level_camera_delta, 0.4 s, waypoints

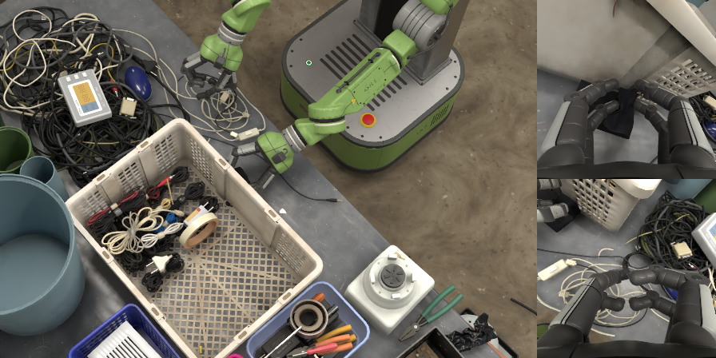R -135 1701 970, -44 74 -51, -90 -33 29, 0, tips 0 0 147, 18 11 108, -18 11 108, -18 -11 108. L -61 1753 782, -82 35 -44, -57 -50 66, 21, tips 18 18 147, 18 -18 147, -18 -19 146, -18 19 146. Camera 1795, 1 91 41, 100 -1 0

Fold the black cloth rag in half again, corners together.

R500500500i500500500m500500500r500500500 L502503497500500500489t500495500i500506500m500505500r500495500
